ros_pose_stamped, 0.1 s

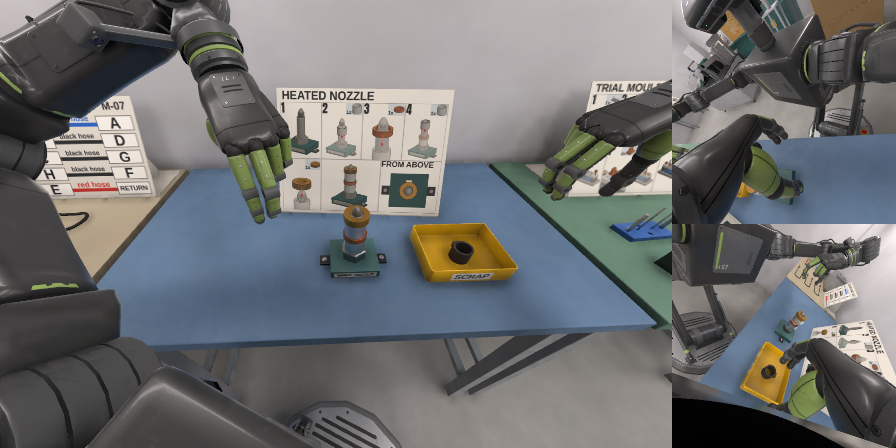R 490 -203 1067, 0 0 -100, -38 93 0, 63, tips 15 7 124, 24 86 125, 6 85 125, -10 40 66, -22 39 60. L 287 227 1077, 0 0 -100, 57 82 0, 66, tips 16 -6 125, 23 -87 126, 6 -87 126, -10 -40 66, -21 -39 60. Base. Head 22 43. Camera 99 31 1255, 68 27 -68, 37 -93 0
right_pose: {position: {x: 0.4903, y: -0.2027, z: 1.0669}, orientation: {x: 0.191, y: -0.982, z: 0.000, w: 0.002}}
right_gripper: {position: 0.0630}
right_thumb: {thumb_x: 0.0147, thumb_y: 0.0075, thumb_z: 0.1243}
right_index: {index_x: 0.0237, index_y: 0.0855, index_z: 0.1254}
right_middle: {middle_x: 0.0061, middle_y: 0.0855, middle_z: 0.1250}
right_ring: {ring_x: -0.0102, ring_y: 0.0402, ring_z: 0.0664}
right_little: {little_x: -0.0217, little_y: 0.0390, little_z: 0.0596}
left_pose: {position: {x: 0.2865, y: 0.2265, z: 1.0766}, orientation: {x: -0.298, y: -0.955, z: 0.001, w: 0.000}}
left_gripper: {position: 0.0662}
left_thumb: {thumb_x: 0.0156, thumb_y: -0.0061, thumb_z: 0.1247}
left_index: {index_x: 0.0233, index_y: -0.0873, index_z: 0.1259}
left_middle: {middle_x: 0.0061, middle_y: -0.0874, middle_z: 0.1256}
left_ring: {ring_x: -0.0097, ring_y: -0.0403, ring_z: 0.0658}
left_little: {little_x: -0.0210, little_y: -0.0393, little_z: 0.0596}
base: {forward: 0.0000, left: 0.0000, turn_left: 0.000}
head: {pan: 0.382, tilt: 0.752}

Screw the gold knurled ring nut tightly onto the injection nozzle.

finished: true
